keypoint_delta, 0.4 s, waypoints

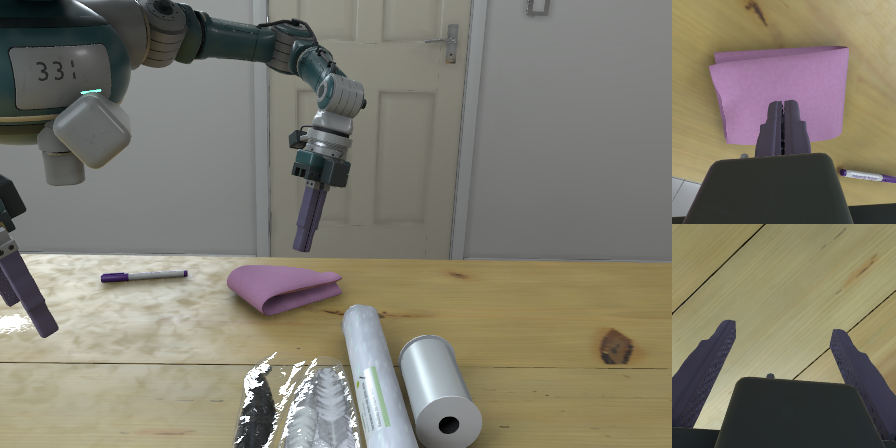R -309 315 613, 22 95 21, 70 0 -72, 80. L -42 369 950, -23 95 -23, -71 -32 -62, 1. Camera 452, 1 33 94, 100 -2 0

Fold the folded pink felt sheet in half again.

R500500500 L427506417542518544552508549
